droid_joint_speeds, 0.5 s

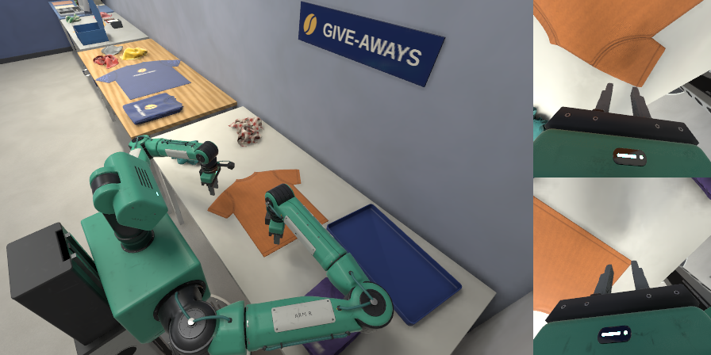R joints 92 34 -81 121 -84 98 -42, 451 -91 122, 0 0 -100, -77 -64 0, 34. L joints 67 67 -57 135 91 -104 15, 402 293 88, 0 0 -100, -77 -64 0, 34. Torso joints 505. Base. Camera 71 -511 950, 45 57 -69, 79 -62 0

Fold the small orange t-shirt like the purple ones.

[-0.10, -0.07, -0.11, 0.03, -0.14, -0.08, 0.78, 0.69, -0.09, -0.05, -0.06, 0.10, -0.11, 0.06, -0.57, 0.69, 0.000, 0.000, 0.000, 0.000]
